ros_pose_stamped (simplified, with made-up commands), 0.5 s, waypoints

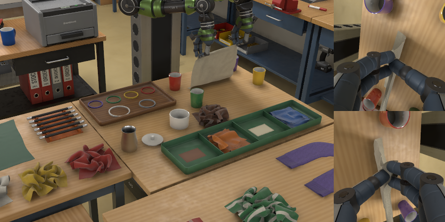R 317 -22 195, -37 0 -93, -93 1 37, 0, tips 0 -8 145, 12 5 147, -12 4 146. L 318 194 213, -37 0 -93, 92 12 -36, 0, tips 0 8 144, 12 -2 145, -12 -3 146. Base. Camera 1860 -1159 1003, -73 46 -50, 52 85 1
right_pose: {position: {x: 0.3166, y: -0.0215, z: 0.1947}, orientation: {x: 0.692, y: -0.697, z: -0.133, w: 0.132}}
right_gripper: {position: 0.0000}
right_thumb: {thumb_x: 0.0000, thumb_y: -0.0076, thumb_z: 0.1454}
right_index: {index_x: 0.0115, index_y: 0.0051, index_z: 0.1468}
right_middle: {middle_x: -0.0115, middle_y: 0.0039, middle_z: 0.1462}
left_pose: {position: {x: 0.3184, y: 0.1941, z: 0.2128}, orientation: {x: -0.652, y: -0.734, z: 0.123, w: 0.141}}
left_gripper: {position: 0.0000}
left_thumb: {thumb_x: 0.0000, thumb_y: 0.0080, thumb_z: 0.1443}
left_index: {index_x: 0.0115, index_y: -0.0016, index_z: 0.1451}
left_middle: {middle_x: -0.0115, middle_y: -0.0027, middle_z: 0.1460}
base: {forward: 0.0000, left: 0.0000, turn_left: 0.000}

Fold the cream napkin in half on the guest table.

right_pose: {position: {x: 0.3658, y: -0.0228, z: 0.1704}, orientation: {x: 0.694, y: -0.698, z: -0.125, w: 0.125}}
right_thumb: {thumb_x: 0.0000, thumb_y: 0.0094, thumb_z: 0.1367}
right_index: {index_x: 0.0115, index_y: -0.0088, index_z: 0.1400}
right_middle: {middle_x: -0.0115, middle_y: -0.0080, middle_z: 0.1406}
left_pose: {position: {x: 0.3664, y: 0.1941, z: 0.1881}, orientation: {x: -0.653, y: -0.734, z: 0.123, w: 0.141}}
left_thumb: {thumb_x: 0.0000, thumb_y: -0.0072, thumb_z: 0.1366}
left_index: {index_x: 0.0115, index_y: 0.0084, index_z: 0.1398}
left_middle: {middle_x: -0.0115, middle_y: 0.0096, middle_z: 0.1401}
base: {forward: -0.0001, left: 0.0001, turn_left: 0.000}
